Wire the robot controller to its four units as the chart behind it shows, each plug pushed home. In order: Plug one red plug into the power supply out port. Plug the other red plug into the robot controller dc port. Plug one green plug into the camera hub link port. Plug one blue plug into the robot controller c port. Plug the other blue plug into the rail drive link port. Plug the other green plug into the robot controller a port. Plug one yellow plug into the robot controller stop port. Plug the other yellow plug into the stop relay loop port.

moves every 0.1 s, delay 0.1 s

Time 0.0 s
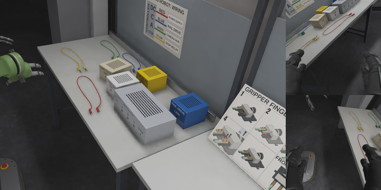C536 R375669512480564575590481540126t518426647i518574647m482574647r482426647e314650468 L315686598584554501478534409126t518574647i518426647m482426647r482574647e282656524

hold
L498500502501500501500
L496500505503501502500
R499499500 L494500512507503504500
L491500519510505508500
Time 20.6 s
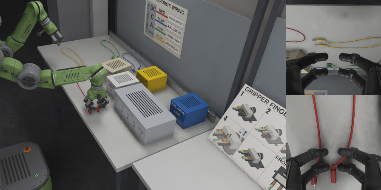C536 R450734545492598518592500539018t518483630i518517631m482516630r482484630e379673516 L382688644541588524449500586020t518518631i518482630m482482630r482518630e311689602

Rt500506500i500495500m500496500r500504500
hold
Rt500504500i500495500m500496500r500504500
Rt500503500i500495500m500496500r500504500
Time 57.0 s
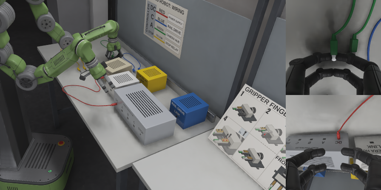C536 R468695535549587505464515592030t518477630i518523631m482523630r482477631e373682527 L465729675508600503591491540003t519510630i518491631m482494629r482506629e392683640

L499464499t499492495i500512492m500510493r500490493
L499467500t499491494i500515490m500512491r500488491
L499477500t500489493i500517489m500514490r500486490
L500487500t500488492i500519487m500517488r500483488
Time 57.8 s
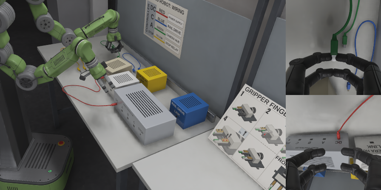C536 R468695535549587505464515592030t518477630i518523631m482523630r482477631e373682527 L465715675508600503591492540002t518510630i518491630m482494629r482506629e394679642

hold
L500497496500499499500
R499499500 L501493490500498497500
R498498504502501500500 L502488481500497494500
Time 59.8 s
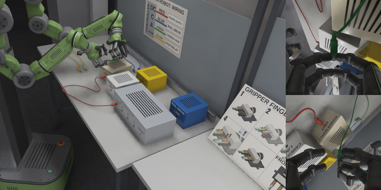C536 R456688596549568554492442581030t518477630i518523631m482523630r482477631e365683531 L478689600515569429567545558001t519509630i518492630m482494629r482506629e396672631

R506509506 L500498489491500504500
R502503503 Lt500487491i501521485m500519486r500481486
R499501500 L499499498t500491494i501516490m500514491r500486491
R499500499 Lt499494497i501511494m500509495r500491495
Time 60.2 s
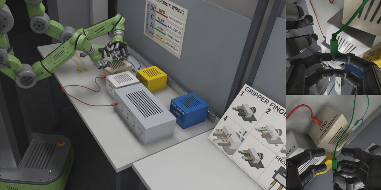C536 R459691599549568554492441581030t518477630i518523631m482523630r482477631e367683532 L478688595512561422565555553002t519509630i518492630m482494629r482506629e398672631

Li501511494
Rt500504500i500497500m500497500r500503500 Lt500493496i501511493m500509494
R501502501501500500500t500503499i500497499m500498499r500503499 Li501511493r500491494
R503504504501500501500t500507497i500490496m500491496r500510496
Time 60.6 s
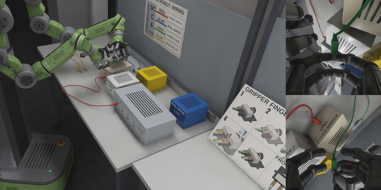C536 R459692599549568555492441580026t518480630i518521631m482521630r482479631e367683532 L478688595512561422565555553002t519510630i518491631m482494629r482506629e398672631

R505506507500499502500t500502500i500497500m500497500r500503500
R506508508t500503499i500494498m500494498r500506498
R505508507501499501500t500498502i500502502m500501502r500498502
R504507506t500501500i500497499m500497500r500503499 Li501511493
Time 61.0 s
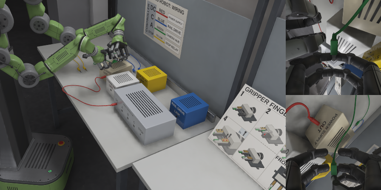C536 R461695602547569555492441580017t518483629i518516629m482516629r482484629e369683534 L478688595512561422565555553002t519510630i518491631m482494629r482506629e398672631

R504506504t500499501i500502501m500502502r500497501 Li501511493
R503504503i500502501r500498501 Li501511493
Li501511493
R499500500 Li502511493
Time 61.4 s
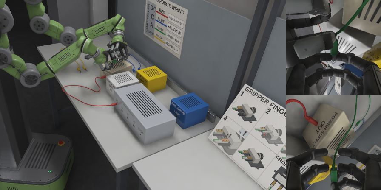C536 R463698604547568556492440580019t518482630i518517630m482517630r482483630e371683535 L478688595512561422565555553002t519510630i518491631m482494629r482506629e398672631

Rt500503500i500498500m500498500r500502500 Li502511493
Rt500505500i500495500m500495500r500505500 Li502511493
Rt500505500 Li502511493
Rt500504500i500495500m500495500r500504500 Li502511493
Rt500503500i500495500m500495500r500505500 Li502511493
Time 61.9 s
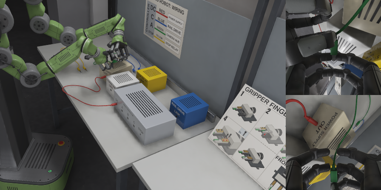C536 R463698604547568556492440580011t518487630i518514630m482513630r482486630e371683535 L478688595512561422565555553002t519510630i518491631m482494629r482506629e398672631

Rt500503500i500495500m500495500 Li502511493
Rt500503500i500495500m500495500r500505500 Li502511493
Rt500503500i500495500m500495500r500505500 Li502511493
Rt500504500i500495500m500499500r500501500 Li502511493
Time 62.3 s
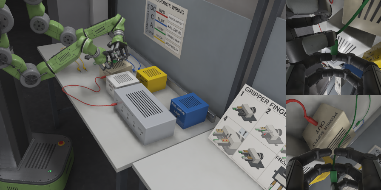C536 R463698604547568556492440580002t518490630i518508631m482509631r482490631e371683535 L478688595512561422565555553002t519510630i518491631m482494629r482506629e398672631

Rt500504500m500500499r500499499 Li502511493
Rt500504500i500495500r500499499 Li502511493
Rt500505500i500494500 Li502511493
Ri500494499 Li502511493
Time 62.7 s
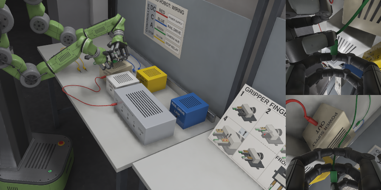C536 R463698604547568556492440580000t518493632i518506633m482509631r482490630e371683535 L478688595512561422565555553002t519510630i518491631m482494629r482506629e398672631

Rt500501498i500497497m500498499r500501499 Li502511493
Rt500502496i500494495m500496498r500503498 Li502511493
Ri500495495 Lt500495497i502508495m500507496r500493496
Rt500503498i500495497r500504499 Lt500498499i501503499m500502499r500498499
Lt500501500i500499500m500499500r500501500
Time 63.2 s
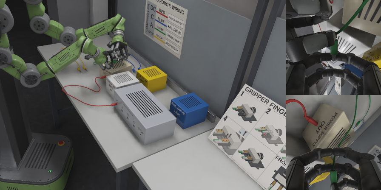C536 R463698604547568556492440580000t518493631i518505631m482508630r482490630e371683535 L478688595512561422565555553003t519510631i518491631m482494630r482506630e398672631

Lt500501500
Rt500502499i500496498 Lt500502500i500499500m500498500r500502500
Rt500502498i500496497 Lt500502500i500498500m500498500r500502500
Lt500506499i500494499m500493500r500507500
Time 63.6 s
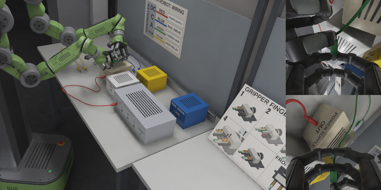C536 R463698604547568556492440580000t518493631i518505631m482508630r482491630e371683535 L478688595512561422565555553008t519513631i518489631m482492630r482508630e398672631

Lt500510500i500490499m500489500r500511500
Ri500497498 Lt500507500i500492499m500490500
Rt500502499 Lt500503500i500495500m500493501r500507501
hold
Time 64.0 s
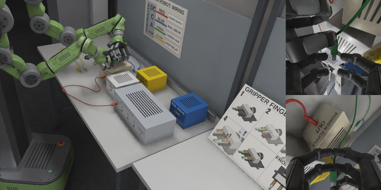C536 R463698604547568556492440580000t518493630i518505631m482508630r482491630e371683535 L478688595512561422565555553024t519521631i518481630m482482630r482518630e398672631

Rt500501499
Ri500497498 L499499500
L499497502
L498495505
L497492510
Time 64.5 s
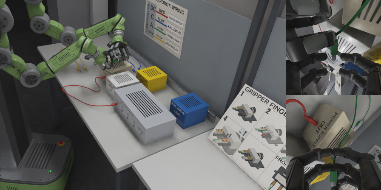C536 R463698604547568556492440580000t518492630i518505631m482508630r482491630e371683535 L478688596512561422565555553025t519521630i518480630m482480631r482520631e398672632

Ri500498498 L497489514
L496487515
L496487515
L497490511
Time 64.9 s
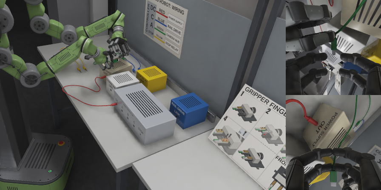C536 R463698604547568556492440580000t518492630i518505630m482508630r482491630e371683535 L477683601512561422565555553025t519521630i518480630m482480631r482520631e398670634

L498493506
L499496503
hold
hold
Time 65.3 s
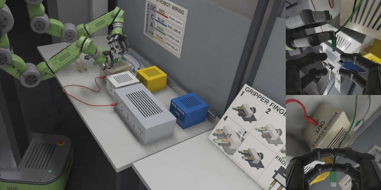C536 R463698604547568556492440580000t518492630i518505630m482508630r482491630e371683535 L477680605512561422565555553025t519521630i518480630m482480631r482520631e399668635

hold
R496500498498499500500
R492500495495498501500
R485500491491496502500t500501499
R479501487488494503500
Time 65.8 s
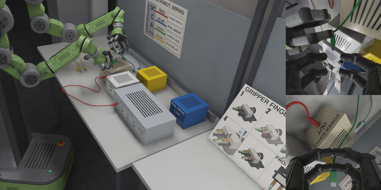C536 R462698604546571554491443582000t518492630i518505630m482508630r482491630e371683535 L477680605512561422565555553025t519521630i518480630m482480631r482520631e399668635

R473502482484492505500
R469502478480490507500 Lt500497500i500502500m500502500r500498500
R471501475478488509500 L501501497502500499500i500503499m500503499r500497499
R476500472478486511500 L503505494505499497500i500502500m500501500r500498500
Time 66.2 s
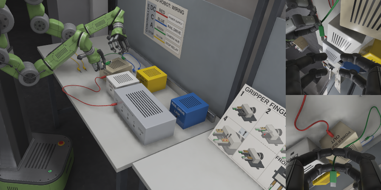C536 R449700594533587538483466592000t518492630i518505630m482508630r482491630e370679535 L477681605512561422565555553022t519519630i518481630m482481631r482519631e399668635

R486499468478485512500 L507510490509498495500t500498499i500502499m500503499r500497499
R497498464479485513500 L510514486514498492500t499500500i500500501m500499500r500500501
R507497463480486515500 L514519481519497490500r500501500
R513497463482486516500 L517524477522496488500t500501501
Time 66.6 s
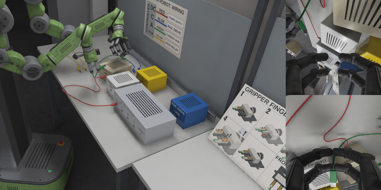C536 R444700581514598516468489594000t518492630i518505630m482508630r482491630e375673537 L480685601518570431568542560019t519517630i518482630m482483630r482517630e399671632

R515498464484487515500 L518525475522497488500
R514502467486488514500 L517524477520497488500
R510513476489491511500e521476504 L512525483515498491500
R505525485493494507500e514497503 L506526490509499494500e497505493
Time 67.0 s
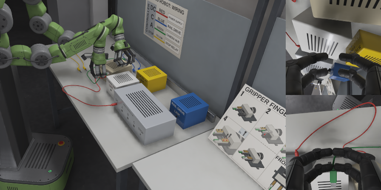C536 R450701564488599491449502586000t518492630i518505630m482508630r482491630e389655541 L490698591535584459569507572020t519518631i518482631m482481630r482518630e397677621

R502534492496497503500 L502522496504499497500
R500537498e501517500 L499519499
R499535500500500499500 L498516499
R499529500 L497514499
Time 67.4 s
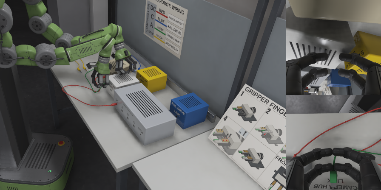C536 R451714561483597485446504584000t518492630i518505630m482508630r482491630e391659541 L491707590538585464569501573020t519518630i518482631m482481630r482518630e395678620

R499521500 L495517499
R500514500 L495520499501500501500
R501507501 L495521499
Lt500500502i500500502m500502499r500498499
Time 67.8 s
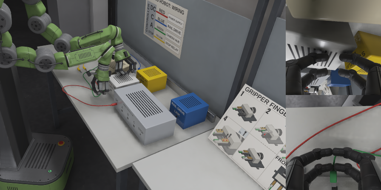C536 R451724561484598485446504584000t518492630i518505630m482508630r482491630e391664541 L491708589540585465568498573018t519518628i518484628m482481630r482518630e394679620

Lt500497501i500503501m500506498r500494498
R500500500 Lt500496500i500505500m500508497r500492497
R500500500500500501500
R502496502500500503500
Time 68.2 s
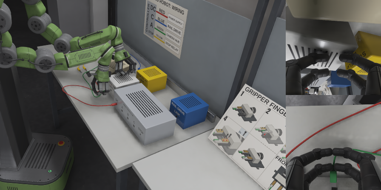C536 R451724561484598485446504584000t518492630i518505630m482508630r482491630e390665541 L491708589539585465568498573016t518517627i518485626m482486629r482514629e394679620

R503493504500500504500 Lt500498502i500501502m500500501r500501500
R503495504500500503500 Lt500499503i500499503m500497501r500503501
Li500498504m500496502r500504502
R502501501 Lt500501504i500498505r500504502
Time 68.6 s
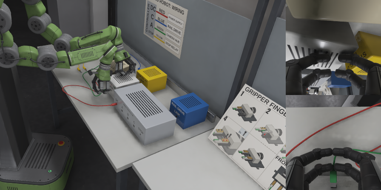C536 R452722562480597485445502584000t518492630i518505630m482508630r482491630e394662542 L491708589539585465569498573013t518516626i518487625m482488628r482512628e394679620

R503502501 Li500497505m500497501
R503502502 Lr500502501
R503503502 Lm500498501
R502503501 Li500496505r500501501
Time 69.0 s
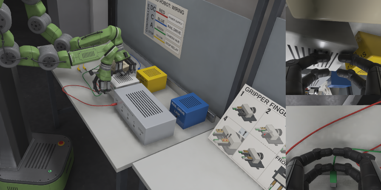C536 R453723563480597485446501584000t518492630i518505630m482508630r482491630e395662542 L491708589539585465569498573013t518516626i518487625m482485629r482515630e394679620

R502502501 Lt500502504
R503501502 Lm500499500r500501500
R504500502
R503500502
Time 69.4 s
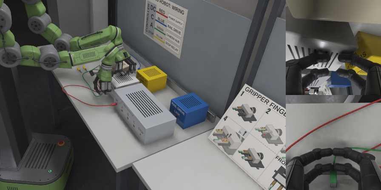C536 R453724563480597485446501584000t518492630i518505630m482508631r482491631e396662543 L491708589539585465568498573013t518516626i518487625m482484630r482516630e394679620

R502500502500500500500 Lr500501500
hold
hold
R504499503
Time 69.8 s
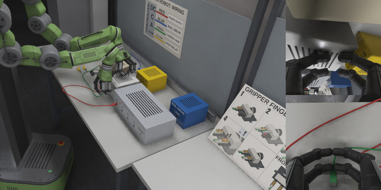C536 R454724563479597485445502584000t518492630i518505630m482508631r482491631e396662543 L491708589539585465568498573013t518516626i518487625m482483630r482517630e394679620

R507498505
R509497506500500500500
R508498506r500503498
R507498506
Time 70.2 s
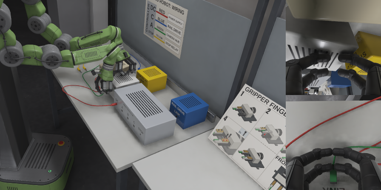C536 R455723564479596484445502584000t518492630i518505630m482508631r482491631e398661544 L491708589539585465568498573013t518516627i518487626m482483630r482517630e394679620

R506499505
hold
hold
R502500500
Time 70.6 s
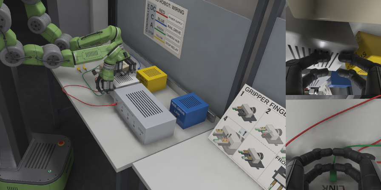C536 R456723565479597484445502584000t518492630i518505630m482508631r482490631e399661545 L491708589539585465568498573013t518516627i518487626m482483630r482517630e394679620

R500502499
R499502499
R499501499
hold
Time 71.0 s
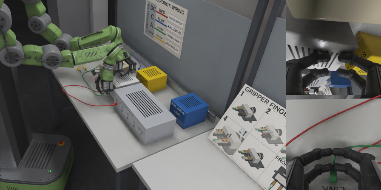C536 R456724565480597485445502584000t518492630i518505630m482508630r482491630e398661544 L491708589539585465568498573013t518516627i518487626m482483630r482517630e394679620

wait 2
R501501500
Rt500498500i500502499m500500499r500500499
Rt500493500i500508500m500505500r500496500
R501500501t500490501i500512501m500508501r500493501
Ri500511501m500508501r500493501
hold
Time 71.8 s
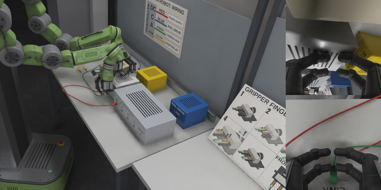C536 R456724565479597485445502584009t518486630i518511630m482512630r482488630e398661544 L491708589539585465568498573013t518516627i518487626m482483630r482517630e394679620

Rt500499500i500502500m500502500
hold
Rt500501500
hold
Rt500501500i500499500
Rt500501500
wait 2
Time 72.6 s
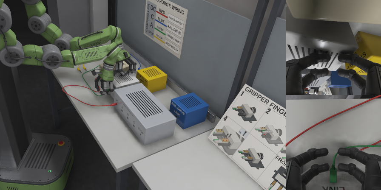C536 R456724565479597485445502584017t518483631i518516631m482516631r482483631e398661544 L491708589539585465568498573013t518516627i518487626m482483630r482517630e394679620

hold
R501501500
R502501500
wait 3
R500495501 L496514501
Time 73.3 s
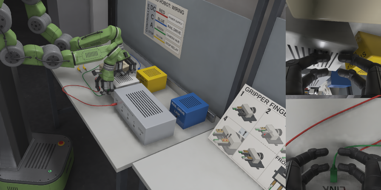C536 R456724565479597485445502584017t518484631i518516631m482516631r482483631e398661544 L491708589539585465568498573013t518516627i518487626m482483630r482517630e394679620

R500489501500500499500 L496509501
R500482500502500495500 L496499501
R499476500505500490500 L496488501499499500500
R498472499509499483500 L497478500504498497500
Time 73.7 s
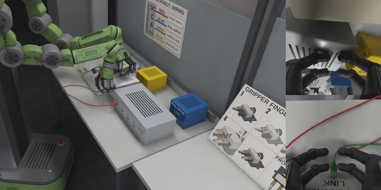C536 R457720565483597486445502584017t518484631i518516631m482516631r482483631e396660543 L491708589538586465569499573014t518516628i518486628m482483630r482517630e394679620

R497469499512499477500 L498474500509497494500i500498501m500499501
R497468499513499473500 L497478499511497493500
R499468499513499473500 L498482499512496493500
R501473500512500477500 L500487500509497495500
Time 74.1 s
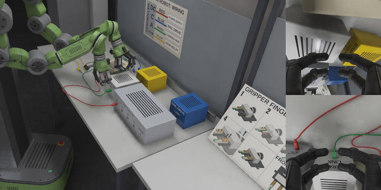C536 R457706565515599503446506584017t518484631i518516631m482516631r482483631e379667536 L490698590545586476565487575019t518518630i518483630m482482631r482517630e394677618

R502479501509500481500 L501493500506498497500
R501486501506500487500
R500491500504499492500
hold
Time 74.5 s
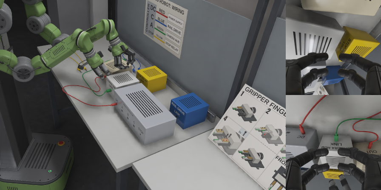C536 R458696566543588517448509585017t518484631i518516631m482516631r482483631e365673530 L491695590550586487562476575019t518518630i518482631m482482631r482517630e393677615

R499499500 L498499500
Re501505501 Le503505499
hold
hold
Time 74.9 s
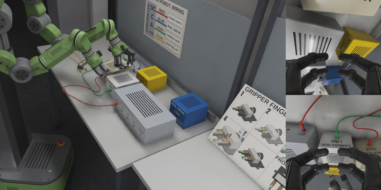C536 R458695566545587518447509585017t518484631i518516631m482516631r482483631e365674530 L490694590550585486562476575019t518518630i518482631m482482631r482517630e394678615

hold
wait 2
R498499500 L499500501
R497499500
hold
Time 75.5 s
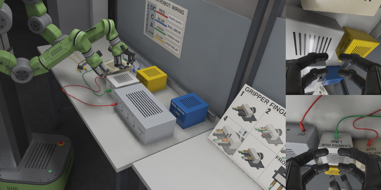C536 R458695566545587518447509585017t518484631i518516631m482516631r482483631e365674530 L491695590550585486562476575019t518518630i518482631m482482631r482517630e394678615

R499499500500501499500
hold
R499500500500500500500
Lt500504503i500496503m500496502r500504503
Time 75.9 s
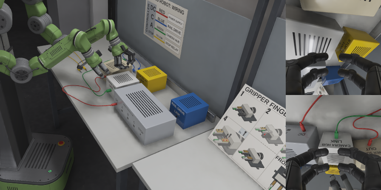C536 R458695566546587518448510585017t518484631i518516631m482516631r482483631e365674530 L491695590550585486562476575019t518518630i518482631m482482631r482517630e394678615

Lt500523511i500477512m500478511r500523512
Lt500554510i500446512m500446512r500555512
Lt500568498i500427497m500427498r500573498
Lt500557487i500438486m500437486r500563486
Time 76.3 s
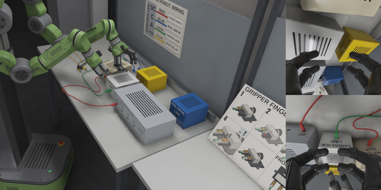C536 R458695566545587518448510585017t518484631i518516631m482516631r482483631e365674530 L491695590550585486562476575091t518555643i518448645m482448645r482552645e394678615

hold
Lt500514491
hold
Li500498499
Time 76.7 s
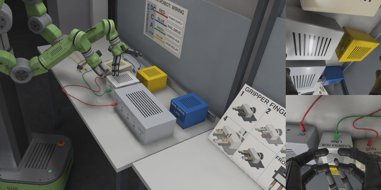C536 R458695566545587518448510585017t518484631i518516631m482516631r482483631e365674530 L491695590550585486562476575126t518599628i518399630m482399629r482602629e394678615

R499499497 L498500499501501501500t500495505i500506504m500506504r500495504
R499498493499500500500 L497500498502502503500t500495505i500505504m500506504r500494504
R500497484498500499500 L496499495504503507500t500495504i500505503m500506504r500495503
R502496473497501499500 L494499492506505512500t500496504i500504502m500505503r500497502
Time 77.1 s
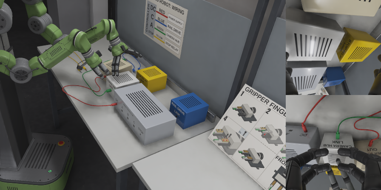C536 R458694563546587517448511585017t518484631i518516631m482516631r482483631e365674529 L490695590547588487564476573126t518596631i518403632m482403632r482597632e395678615

R503496461495502499500 L492500489508508517500r500496502
R503496451494502499500 L491501486509511521500t500498502i500501500m500501501r500499501
R503498446493502499500 L491500486509511522500t500493503i500507504m500508504r500491504
R504500444492502499500 L492499488507510519500t500499499i500501500m500501500r500498500
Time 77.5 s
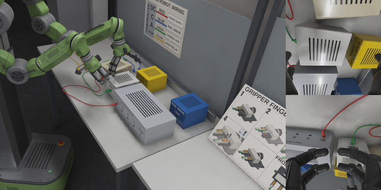C536 R460693542548588509450519585017t518484631i518516631m482516631r482483631e363674527 L485696584516599495580490559126t518592635i518407634m482407635r482593635e408665608

R503502448493502499500 L494499491505508514500t500501499
R502502458494502499500 L496500495503505509500i500498499
R501502470495501499500e503505497 L497500498501502505500
R501502481e504505498 L498499500500501502500e503492499
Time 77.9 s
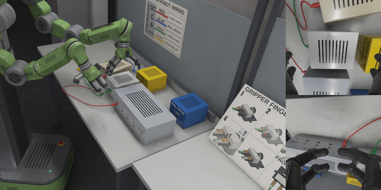C536 R462694524549587501452526584017t518484631i518516631m482516631r482483631e363675525 L484696581501600500585499552126t518592634i518407634m482408635r482591635e413658606

R500501490498501500500
hold
hold
R499499500
